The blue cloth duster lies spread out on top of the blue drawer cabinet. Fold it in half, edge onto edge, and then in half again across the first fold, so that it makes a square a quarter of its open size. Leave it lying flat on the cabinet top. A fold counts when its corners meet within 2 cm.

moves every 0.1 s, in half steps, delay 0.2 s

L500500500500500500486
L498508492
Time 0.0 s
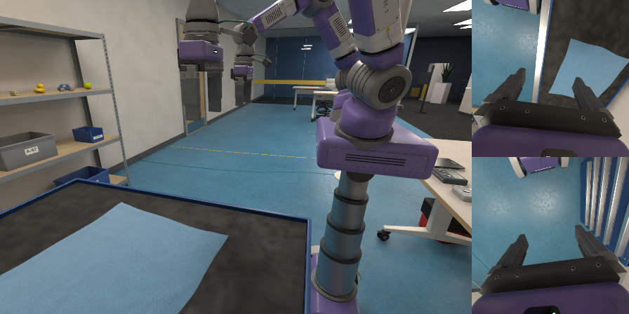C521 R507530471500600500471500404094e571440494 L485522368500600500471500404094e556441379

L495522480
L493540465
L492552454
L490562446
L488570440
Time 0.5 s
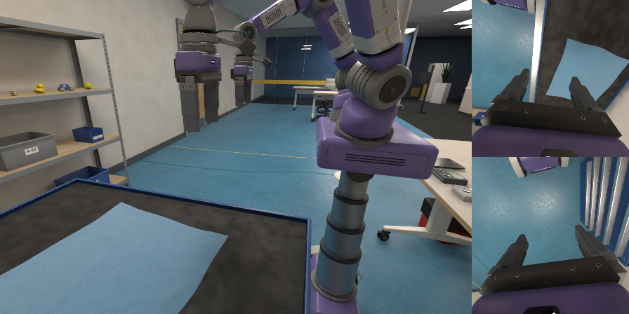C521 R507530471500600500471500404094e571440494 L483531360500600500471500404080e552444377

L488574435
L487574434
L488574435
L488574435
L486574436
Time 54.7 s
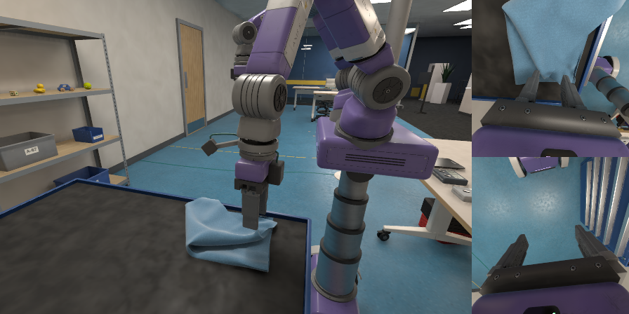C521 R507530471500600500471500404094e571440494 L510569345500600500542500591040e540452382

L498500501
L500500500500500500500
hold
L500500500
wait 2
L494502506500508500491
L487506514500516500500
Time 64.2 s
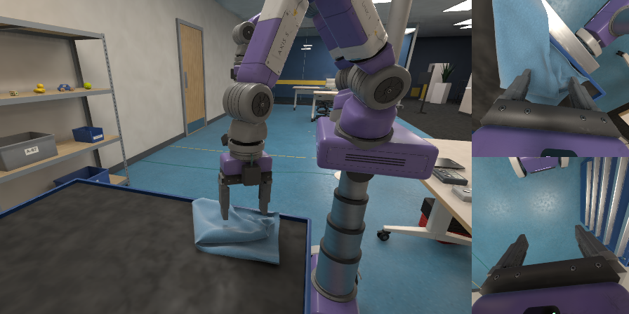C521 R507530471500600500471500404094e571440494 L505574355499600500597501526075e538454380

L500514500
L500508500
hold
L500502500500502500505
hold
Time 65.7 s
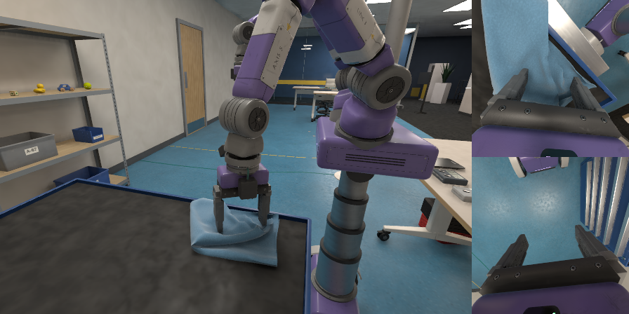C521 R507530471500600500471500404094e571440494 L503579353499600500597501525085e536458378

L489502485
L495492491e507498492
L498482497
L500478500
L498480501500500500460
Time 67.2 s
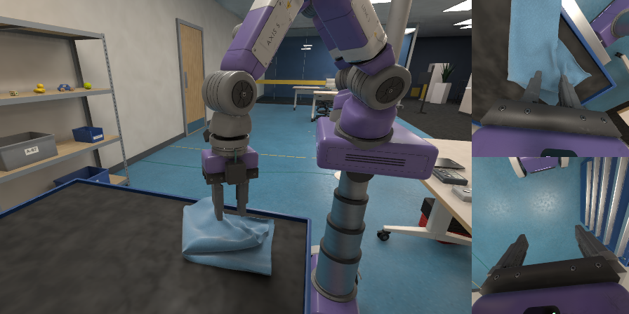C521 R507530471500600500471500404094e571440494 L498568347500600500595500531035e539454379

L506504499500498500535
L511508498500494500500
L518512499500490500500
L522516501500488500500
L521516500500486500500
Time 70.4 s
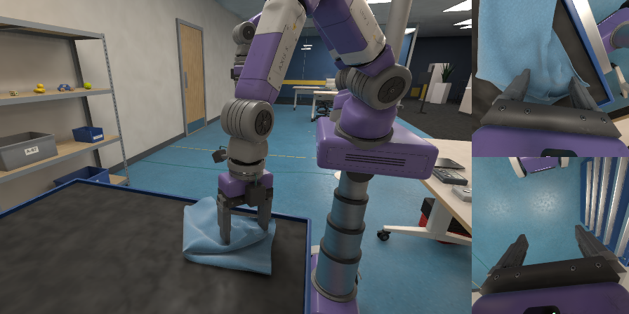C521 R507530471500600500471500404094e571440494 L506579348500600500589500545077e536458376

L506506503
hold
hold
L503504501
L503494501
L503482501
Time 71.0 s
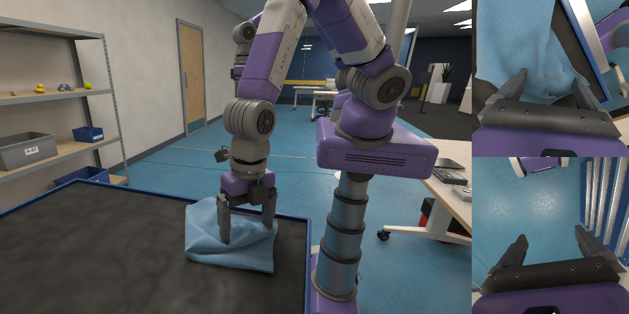C521 R507530471500600500471500404094e571440494 L507579348500600500589500545089e537457377

L500476500
L497478502500502500460
L489476502500502500460
L484472500500502500460
L478474501
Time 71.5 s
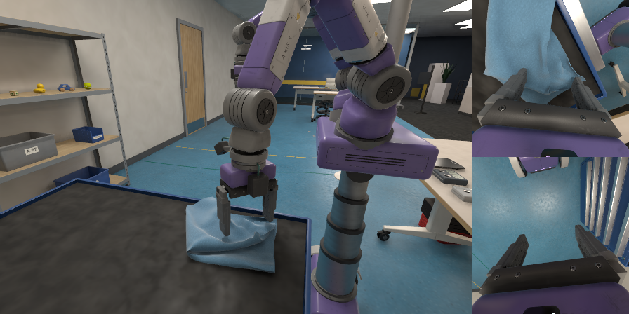C521 R507530471500600500471500404094e571440494 L506573348500600500590500544089e539454378

L476478502500502500460
L478486501500504500461
L481492499
L491498501
hold
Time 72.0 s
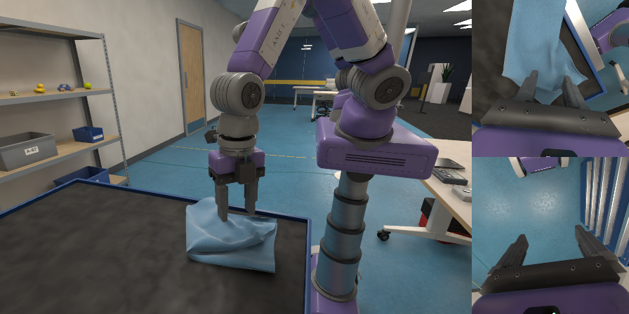C521 R507530471500600500471500404094e571440494 L500568349500600500591500542049e539453380

hold
L500500500
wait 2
L503502498500494500540
L509502495500486500500
L512504493500478500500
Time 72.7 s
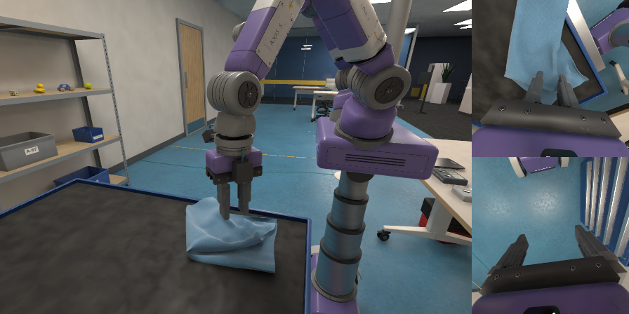C521 R507530471500600500471500404094e571440494 L500568349500600500590500543030e539453380

L516504491500472500500
L519506489500468500500
L521506488500464500500
L521506488502464499500
L521506488500464500500
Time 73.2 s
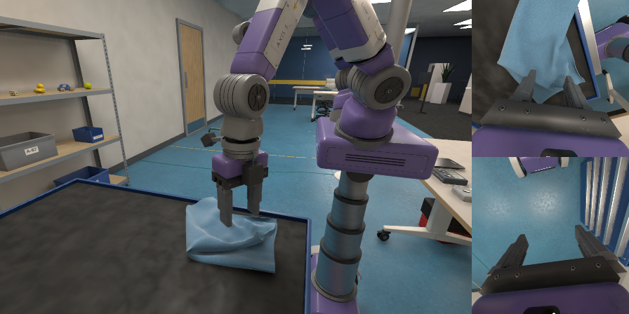C521 R507530471500600500471500404094e571440494 L504569346500600500577500563070e539453380

L521506488500462500500
L521506488500462500500
L521506488500464500500
L517506490500466500500
L514504492500468500500
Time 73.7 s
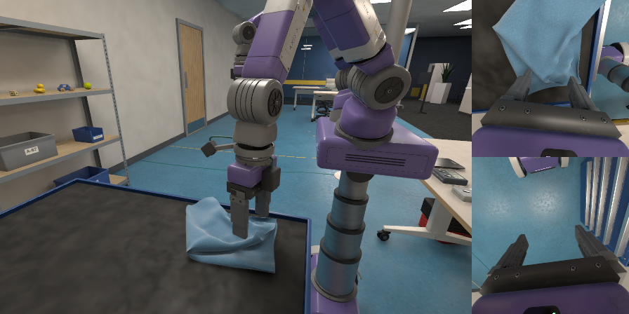C521 R507530471500600500471500404094e571440494 L510571343500600500551500586070e539454379

L512504493500472500500
L509502495500478500500
L507504496502484499500
L504516500502492499500
L500530500
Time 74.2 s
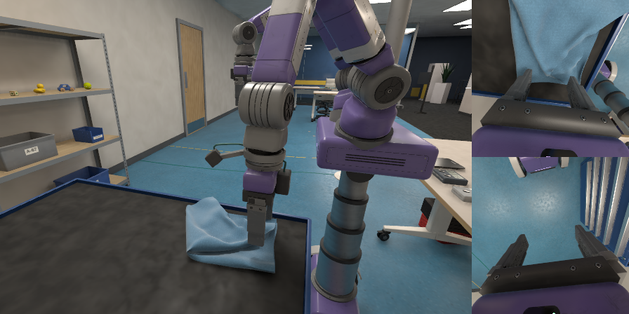C521 R507530471500600500471500404094e571440494 L513572341500600501527499596070e538454379

L498530501
L500524500498500501500
L500516500
L500510500
L500506500
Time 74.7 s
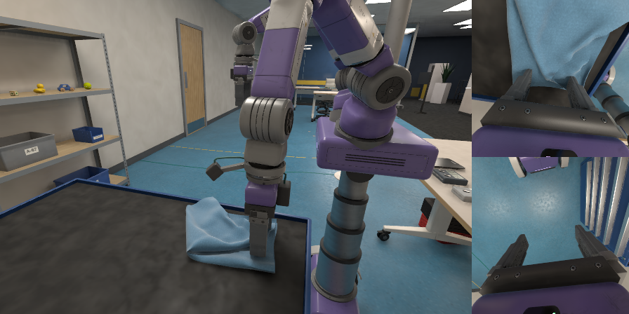C521 R507530471500600500471500404094e571440494 L513578341500600501525499597070e536458377

L500504500500500500505
L501504502
L501504506500500500512
L502504508
L502504508
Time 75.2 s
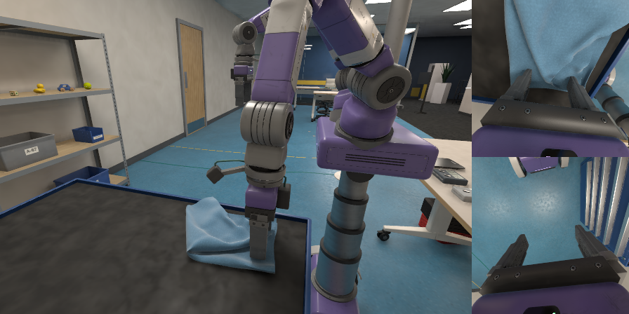C521 R507530471500600500471500404094e571440494 L513579341500600501524499597081e536458377

hold
hold
hold
L501502502
L501492502
L501480502
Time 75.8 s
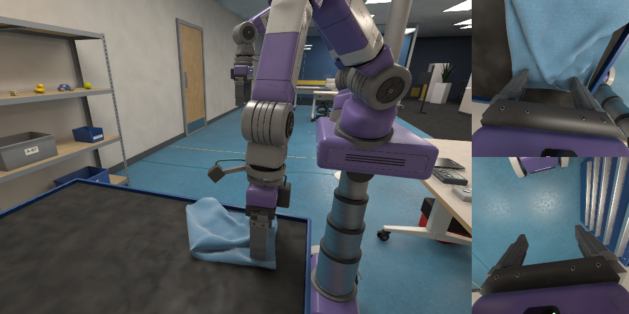C521 R507530471500600500471500404094e571440494 L514579342500600501524499597082e536458377

L497474502500506500500
L495476503500512500460
L491480505498520501460
L486482508500526500460
L481482511500532500460
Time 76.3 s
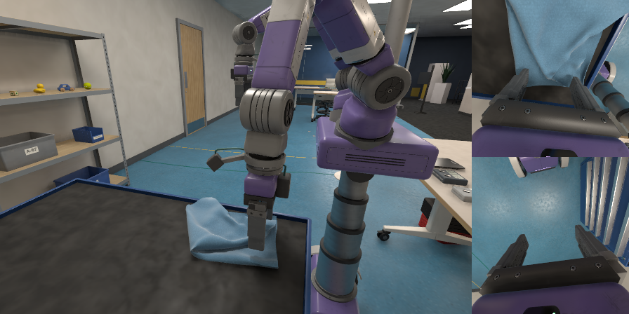C521 R507530471500600500471500404094e571440494 L513573343500600501533500595074e538454379

L477484516500536500470
L473486518500538500500
L472490519500538500500
L472492519500538500500
L472494516498536501500
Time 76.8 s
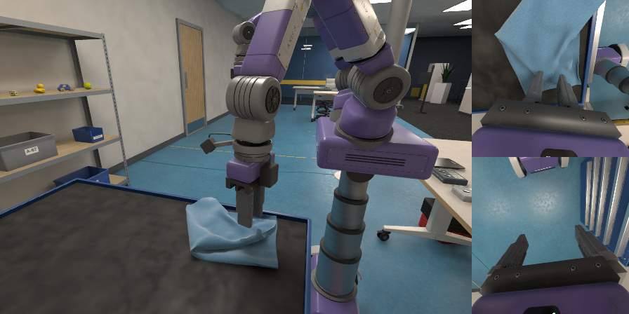C521 R507530471500600500471500404094e571440494 L506569347500600501562499579030e539452382

L477496513500534500500
L484498512500530500500
L488498507500522500500
L491498505500516500500
L497500502500508500500
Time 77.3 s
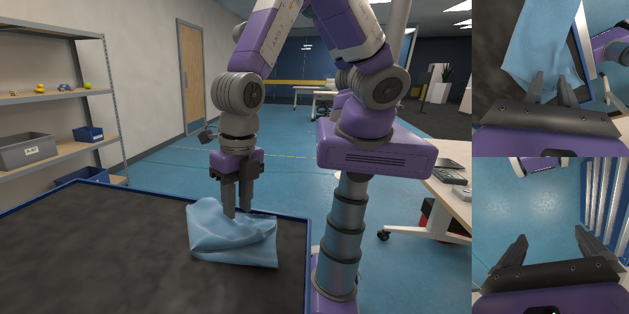C521 R507530471500600500471500404094e571440494 L501568351500600500582500557030e538453382

hold
hold
L501516513500490500500
L498530524500482500500
L497536523500482500500
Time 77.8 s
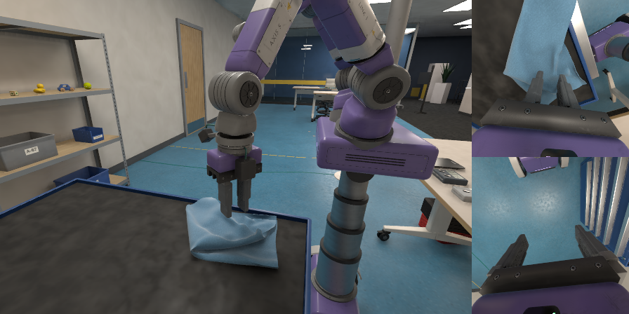C521 R507530471500600500471500404094e571440494 L500569352500600500582500557030e537453383

L496534514500488500500
L500528507
L501520502
L500510500
hold
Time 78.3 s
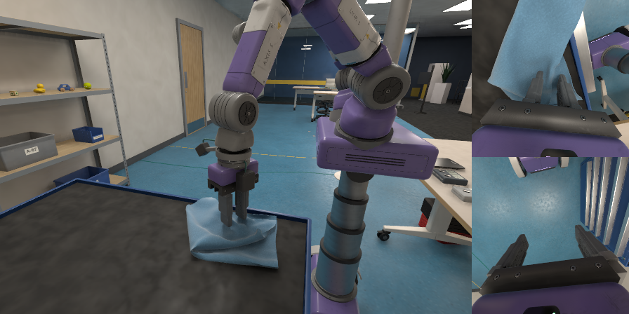C521 R507530471500600500471500404094e571440494 L500577355500600500577500564030e533458384

hold
L500500500500500500486
hold
hold
hold
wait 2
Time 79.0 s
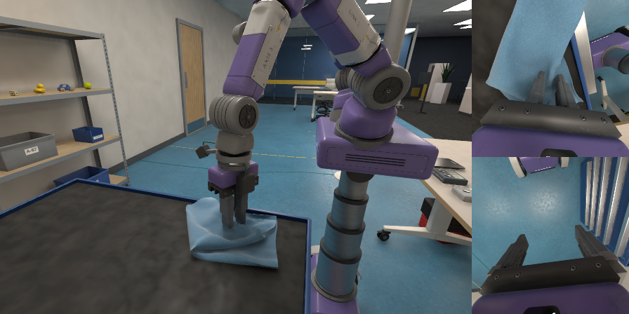C521 R507530471500600500471500404094e571440494 L500578355500600500577500564016e533458384

L500500500500500500484
hold
hold
hold
hold
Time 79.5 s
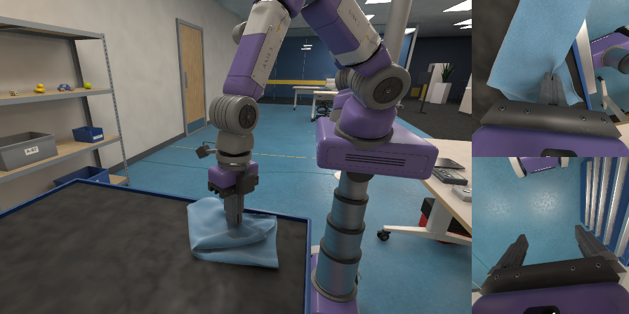C521 R507530471500600500471500404094e571440494 L500578355500600500577500564003e533458384

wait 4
L499492498500504500500
L501482497500508500500
L500474496500516500500
L501472495500522500500
L500482496500516500500
hold
hold
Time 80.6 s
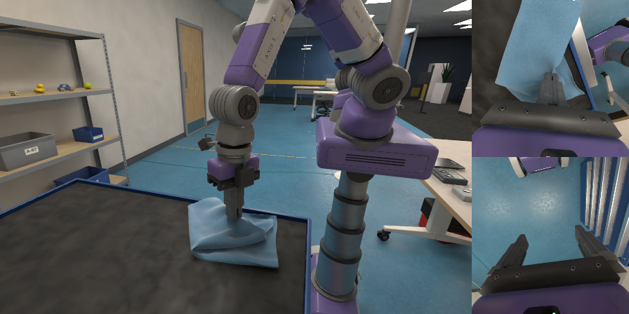C521 R507530471500600500471500404094e571440494 L500572354500600500584500554003e536454383

L500500500
hold
L501508502500494500500
L503518505500486500500
L503522505500482500500
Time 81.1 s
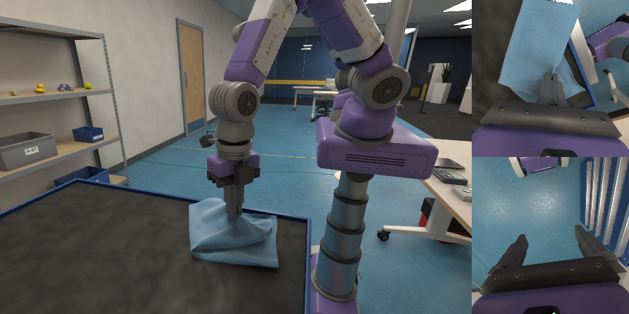C521 R507530471500600500471500404094e571440494 L500573354500600500584500555003e536455383

L501520506500482500515
L503514505500488500511
L502506503500496500525
hold
L500498500500500500522
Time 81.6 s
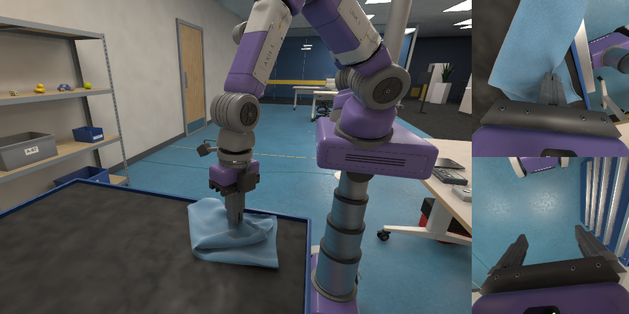C521 R507530471500600500471500404094e571440494 L500577356500600500577500564008e533457384

L501494497500504500500e507494492
L503488494500508500500
L505478488500514500500
L506470487500518500500
L506474490500514500500
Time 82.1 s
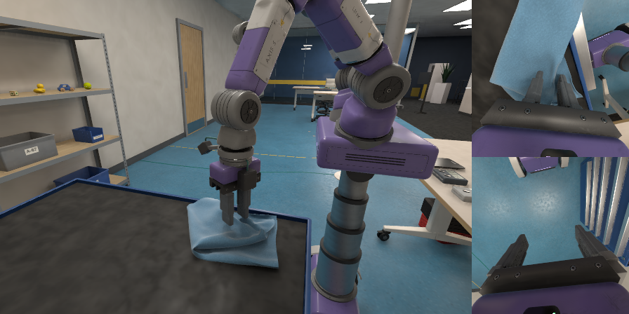C521 R507530471500600500471500404094e571440494 L501574354500600500580500560030e535455383

hold
hold
hold
hold
L502510503500486500494
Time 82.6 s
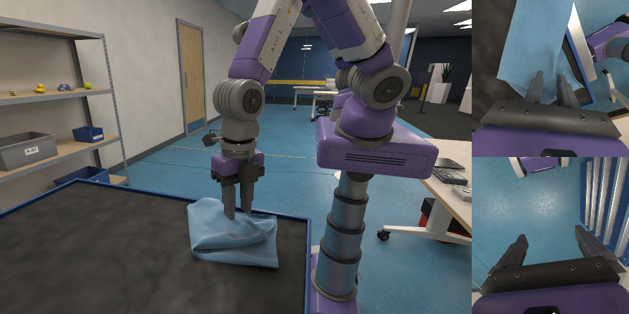C521 R507530471500600500471500404094e571440494 L502571353500600500584500555030e538453382

L503520505500474500500
L502524503500476500500
L501522502500484500500
L500514500500492500500
L500506500
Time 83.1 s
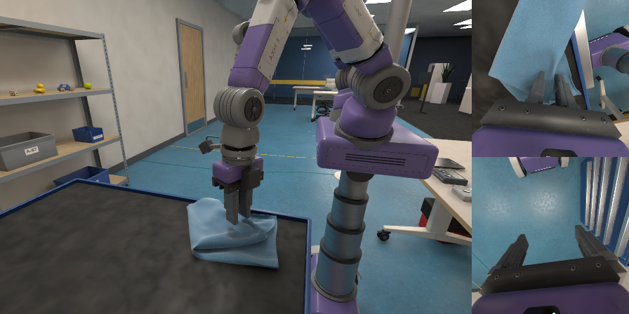C521 R507530471500600500471500404094e571440494 L502576354500600500574500567024e535456383

hold
L502502499
L502502499500500500488
L500500500
hold
hold
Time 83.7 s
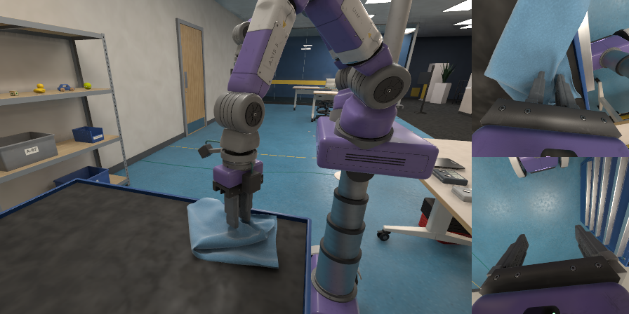C521 R507530471500600500471500404094e571440494 L502576354500600500573500568024e534456382

L500500500
hold
L500500500500500500488
hold
hold
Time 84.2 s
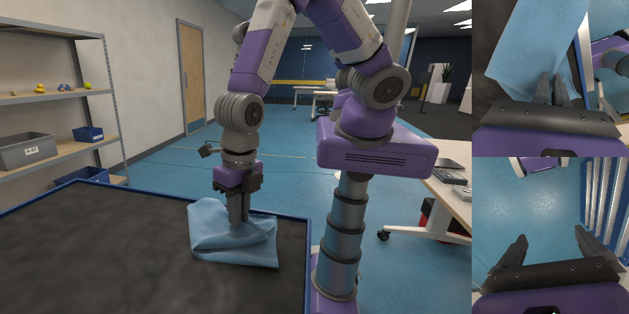C521 R507530471500600500471500404094e571440494 L502576354500600500573500568002e534456382

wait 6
L500492500500506500500
L501482497500512500500
L499472494500522500500
L498470492500526500500
L497480495500518500500
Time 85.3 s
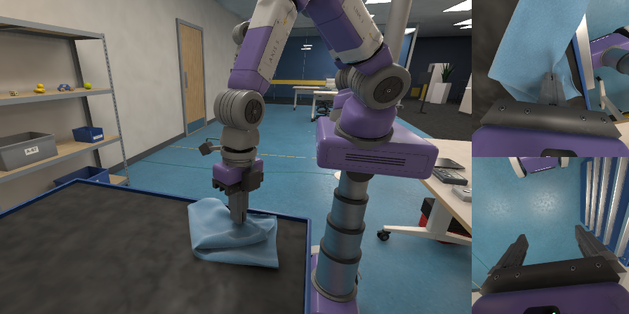C521 R507530471500600500471500404094e571440494 L502574354500600500577500563002e536454382

hold
L500500500500502500500
hold
hold
L500494496500508500500
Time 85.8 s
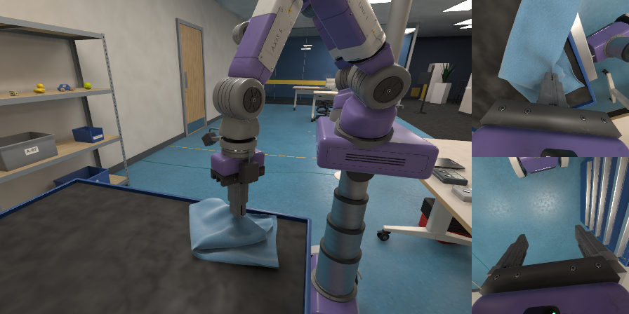C521 R507530471500600500471500404094e571440494 L502570353500600500584500554002e538453382

L500484488500520500500
L503480482500526500500
L507480480500528500500
L505486488500520500500
L501494495
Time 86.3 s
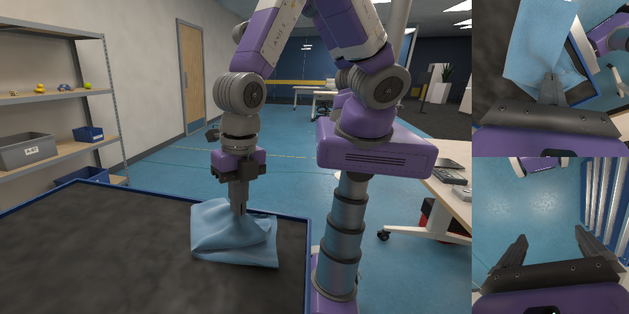C521 R507530471500600500471500404094e571440494 L502567350500600500591500542002e541451380

hold
hold
hold
hold
hold
hold
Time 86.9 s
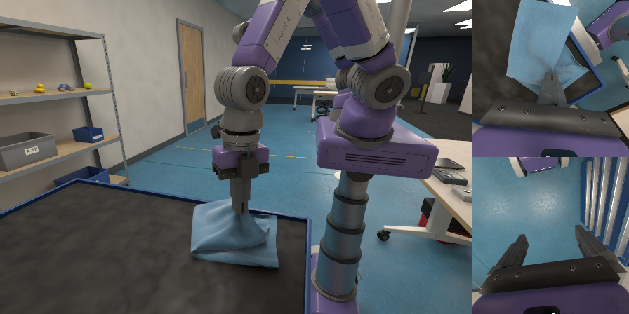C521 R507530471500600500471500404094e571440494 L503566349500600500593500536002e541451379

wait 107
Re496504514
Re493508527
Re492510534
Re490512535
Re489512534
Re489514534
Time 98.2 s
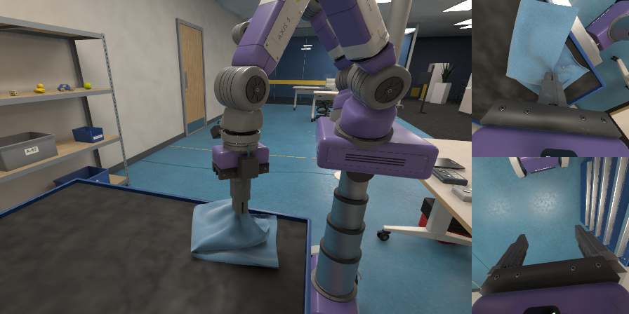C521 R507530471500600500471500404094e570442501 L503566349500600500593500536002e542451379

Re489516534
R502504492499498503460e492512526
R505508476499494505460
R510514453497488511460
R512518433497482515500
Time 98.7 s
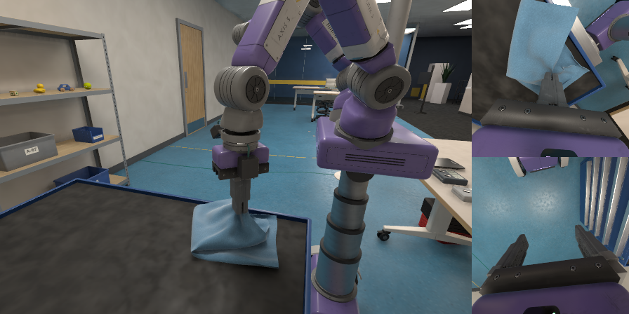C521 R508531469498600499473499404094e567445507 L503566349500600500593500536002e541451379

R516522419495478519460
R519528408493476520460
R520530403494476522460 L499502503502498496500
R519530401494476522460 L498508508505490488500
R518528399494474522460 L495516512506482483500
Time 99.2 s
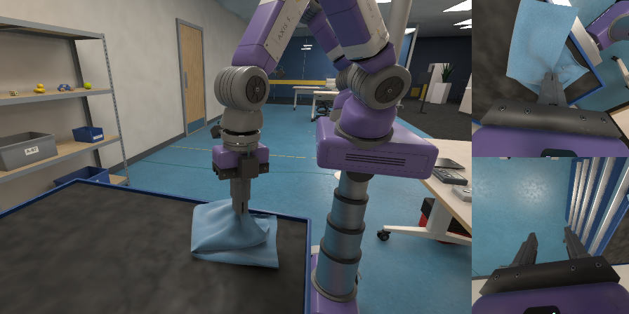C521 R512538447482598493493492401045e568443498 L503566349501600500593499537002e541451379

R519528401494474522470 L496520516508480482500
R521530400494476522500 L497522515511478482500
R521530400494476522500e506506423 L498522513512476484500
R520528398494474522500 L500522512510478485500
R519528401494474522500 L499522510507480489500
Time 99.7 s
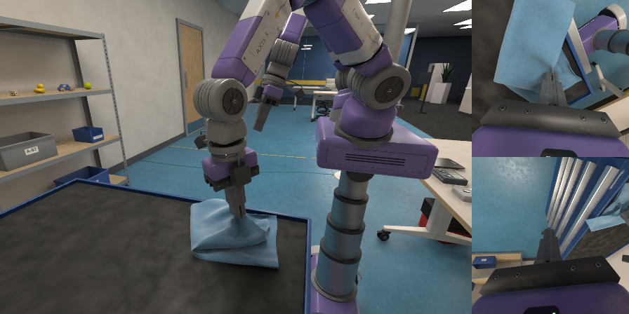C521 R518546420465592482519488403000e568444480 L502571352516598510583481553002e532460380

R519528404495476524500e535510397 L501518506505484493500
R517526409494476522500e540516401 L502510503
R517524417494476522500e532522419 L501504502
R515524418494476522500e492534454
R515524413492474523500
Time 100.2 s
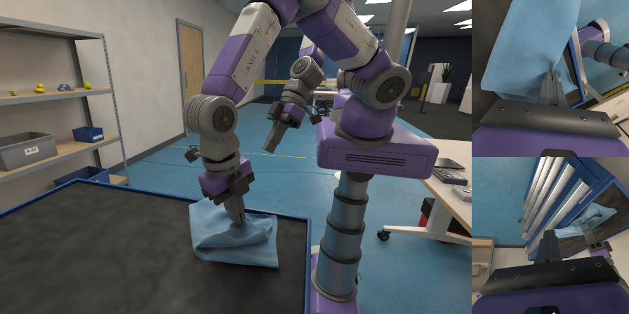C521 R523554395454583468543490411000e576448455 L502575354520597516575474561002e529465380

R513524414493474525500
R513522419493474525500e451558487
R512518429492476523500e447558496
R508514445493480520500e455552498
R503510461495484515500e472540495
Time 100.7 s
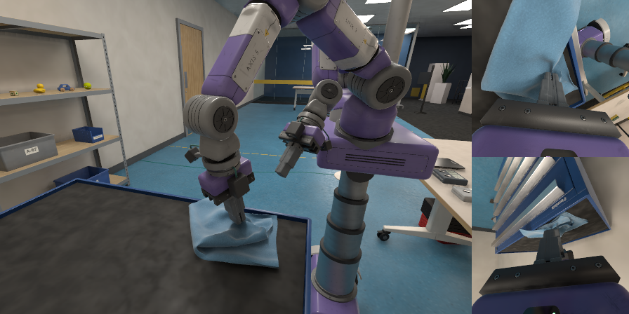C521 R528561373448570452565496424000e566461449 L502575354520597516575474561002e529465380

R498510469495488512500e484530493
R479520464e489538481
R461534456e492550470
R455536457e495550471
R464528465e498540476
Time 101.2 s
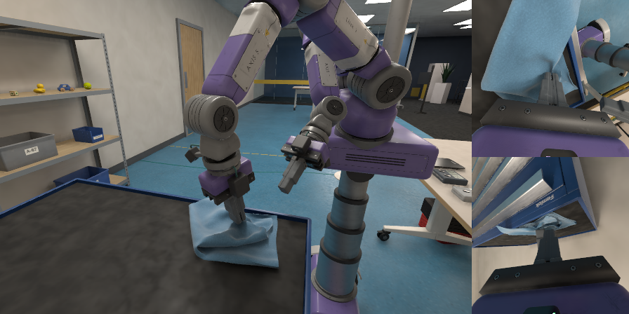C521 R525566362446564445572500430000e561472444 L502575354520597516575474561002e529465380

R480514481e499522487
R494504494500498500500
hold
R498498501
hold
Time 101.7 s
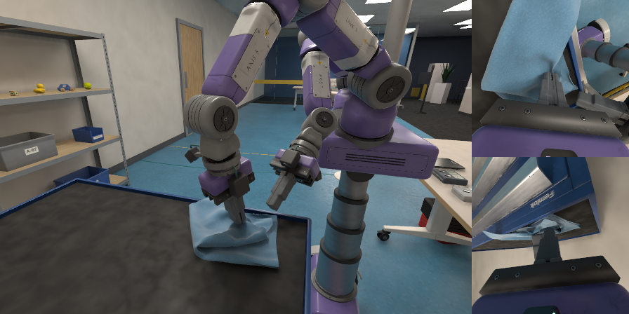C521 R520570357447564445572500431000e561478441 L502575354520597516575474561002e529465380

hold
hold
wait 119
R490516490
R481530483
R484536484
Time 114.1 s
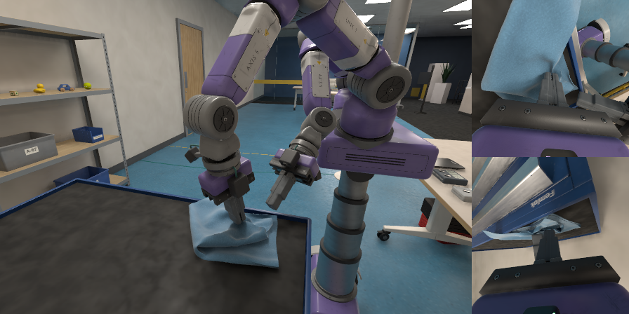C521 R519571357447564445572500431000e561479441 L502575354520597516575474561002e529465380

R490528490
R495516496
hold
hold
hold
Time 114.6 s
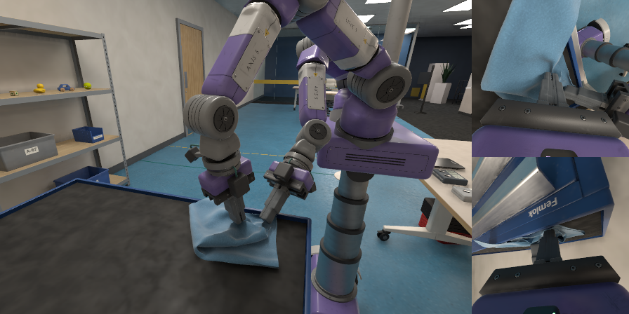C521 R516576354447564445572500431000e560486438 L502575354520597516575474561002e529465380

hold
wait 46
L499498498
L497490495
L494482490
L490472487
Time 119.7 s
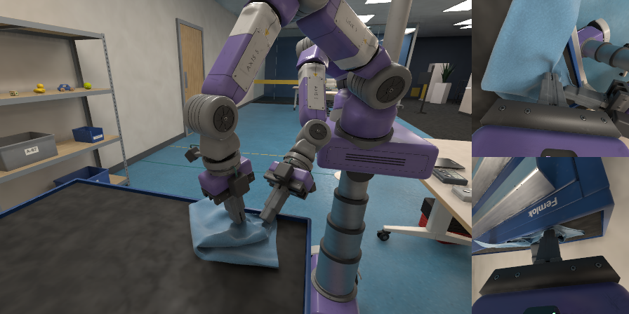C521 R516576354447564445572500431000e560486439 L502574354520597516575474561002e530464380

L491466484
L490462483
L489460481
L489460481
L495466482
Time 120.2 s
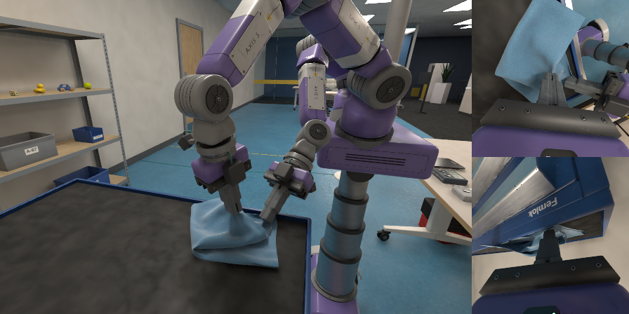C521 R516576354447564445572500431000e560486439 L499565349520597516575474561002e532462379

L498480489
hold
hold
hold
hold
